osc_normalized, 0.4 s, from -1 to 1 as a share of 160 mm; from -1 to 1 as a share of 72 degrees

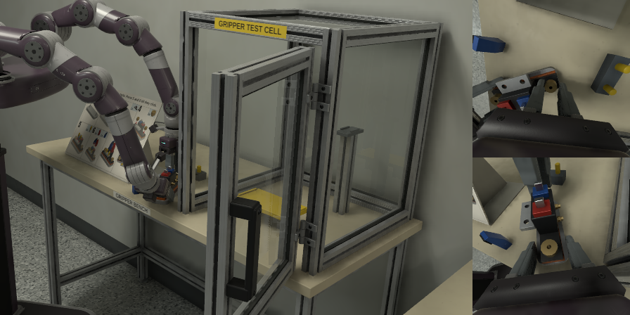R 500 1 21, 7 78 -62, 100 -9 0, 58. L 509 119 64, 0 0 -100, 54 84 0, 28. Base. Camera 965 -1600 711, -13 94 -32, 99 16 4

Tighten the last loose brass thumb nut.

[0.000, 0.000, 0.000, 0.000, 0.000, 0.000, 0.16, 0.000, 0.000, 0.000, 0.002, 0.001, 0.680, 0.40, 0.000, 0.000, 0.000]
